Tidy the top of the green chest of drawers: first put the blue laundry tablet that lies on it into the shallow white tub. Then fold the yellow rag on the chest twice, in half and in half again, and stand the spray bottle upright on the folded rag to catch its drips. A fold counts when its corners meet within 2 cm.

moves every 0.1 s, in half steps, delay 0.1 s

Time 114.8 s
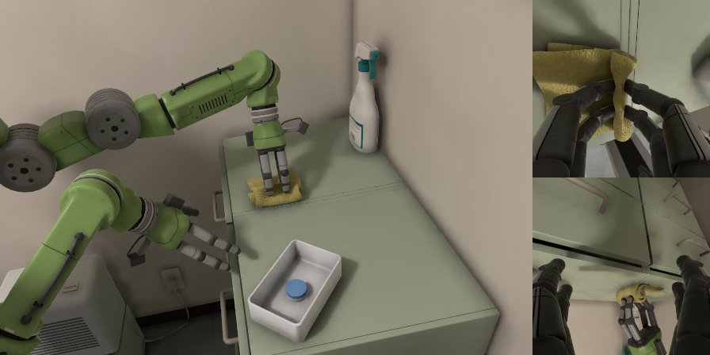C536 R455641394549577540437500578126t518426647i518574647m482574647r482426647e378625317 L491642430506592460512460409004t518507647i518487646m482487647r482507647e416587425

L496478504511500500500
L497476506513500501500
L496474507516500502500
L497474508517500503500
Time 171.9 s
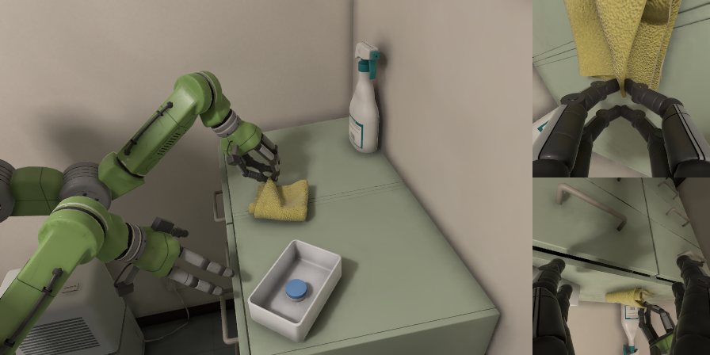C536 R453643381547577542433500574126t518426647i518574647m482574647r482426647e371626307 L487639441548588506413547515000t519507648i518492648m482495647r482504647e393620414

hold
hold
hold
hold
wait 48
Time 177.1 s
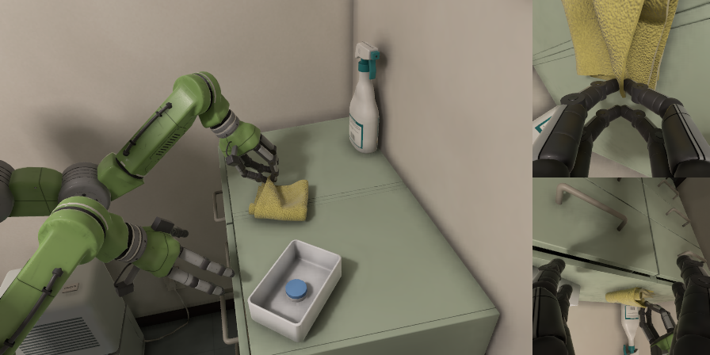C536 R453643381547577542433500574126t518426647i518574647m482574647r482426647e371626307 L487639441548588506413547514000t519507648i518492648m482495647r482504647e393621414

hold
hold
hold
hold
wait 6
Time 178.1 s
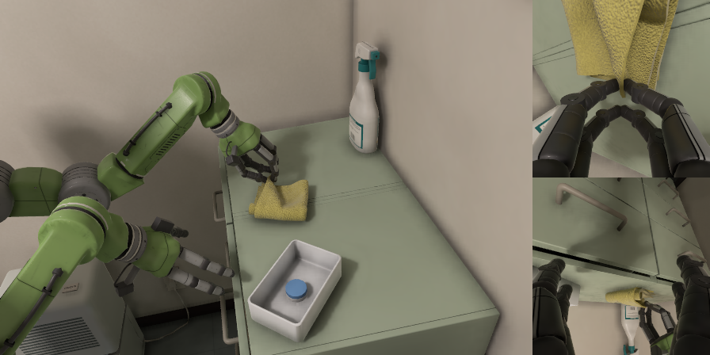C536 R453643381547577542433500574126t518426647i518574647m482574647r482426647e371626307 L487639441548588506413547514000t519507648i518492648m482495647r482504647e393621414

hold
hold
L499496499
L499492499499500496500
L499486501499500490500
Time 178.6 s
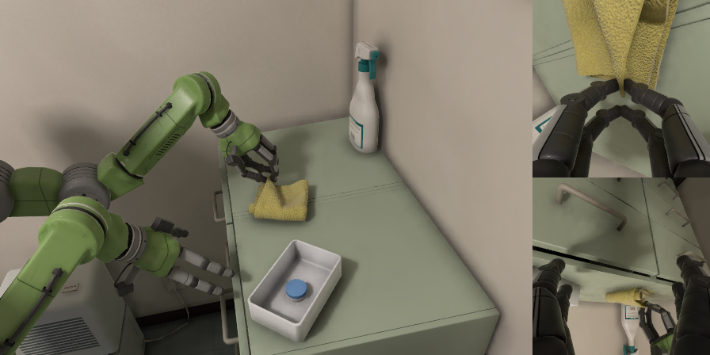C536 R453643381547577542433500574126t518426647i518574647m482574647r482426647e371626307 L487639441548588506413547514000t519507648i518492648m482495647r482504647e393620414

L499482504499500484500
L499480507499500482500
L497482508497500480500
L494486508497500480500
